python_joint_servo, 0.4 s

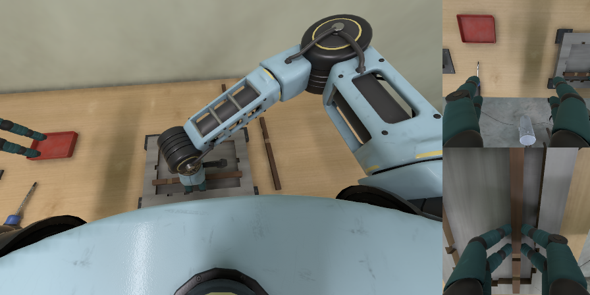R joints 91 1 -108 116 -97 74 116, 241 58 49, 0 -1 -100, -100 -1 0, 10, tips 19 -12 131, 19 14 130, -19 13 130, -19 -13 130. L joints 34 136 -32 129 126 -77 98, 286 418 258, 0 0 -100, 0 -100 0, 112, tips 19 66 131, 19 -66 131, -19 -66 131, -19 66 131. Torso joints 678. Base. Head -6 66. Camera 111 -4 555, 40 -4 -91, -10 -100 0
right.servo_j([1.585, 0.012, -1.893, 2.030, -1.699, 1.288, 2.019])
right.gripper.move(0.010)
right.move_thumb(0.019, -0.012, 0.131)
right.move_index(0.019, 0.014, 0.130)
right.move_middle(-0.019, 0.013, 0.130)
right.move_ring(-0.019, -0.013, 0.130)
left.servo_j([0.597, 2.373, -0.552, 2.247, 2.204, -1.335, 1.716])
left.gripper.move(0.112)
left.move_thumb(0.019, 0.066, 0.131)
left.move_index(0.019, -0.066, 0.131)
left.move_middle(-0.019, -0.066, 0.131)
left.move_ring(-0.019, 0.066, 0.131)
torso.move(0.678)
base.move(0.000, 0.000, 0.000)
head.move(-0.098, 1.150)

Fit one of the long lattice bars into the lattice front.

right.servo_j([1.581, 0.010, -1.896, 2.027, -1.701, 1.287, 2.027])
right.gripper.move(0.000)
right.move_thumb(0.019, 0.001, 0.126)
right.move_index(0.019, -0.009, 0.119)
right.move_middle(-0.019, -0.008, 0.120)
right.move_ring(-0.019, 0.008, 0.120)
head.move(-0.095, 1.149)
